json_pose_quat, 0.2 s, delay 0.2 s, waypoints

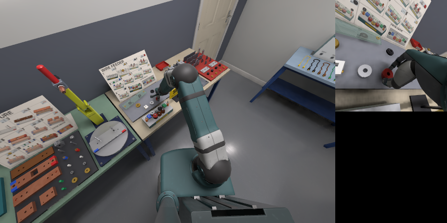R 641 240 45, -3 9 -99, 97 22 -1, 18, tips 16 24 124, 16 69 125, 6 45 63. Base. Head -2 57. Camera 10 171 804, 54 -1 -84, -3 -100 0
{"arm": {"position": [0.641, 0.240, 0.045], "rotation": [0.043, -0.622, -0.781, -0.026], "gripper": 0.018, "thumb": [0.016, 0.024, 0.124], "index": [0.016, 0.069, 0.125], "middle": [0.006, 0.045, 0.063]}, "base": [0.000, 0.000, 0.000], "head": [-0.027, 1.000]}

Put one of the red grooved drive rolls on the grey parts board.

{"arm": {"position": [0.641, 0.239, 0.033], "rotation": [0.042, -0.622, -0.781, -0.028], "gripper": 0.003, "thumb": [0.016, 0.036, 0.121], "index": [0.017, 0.057, 0.123]}, "base": [0.000, 0.000, 0.001]}
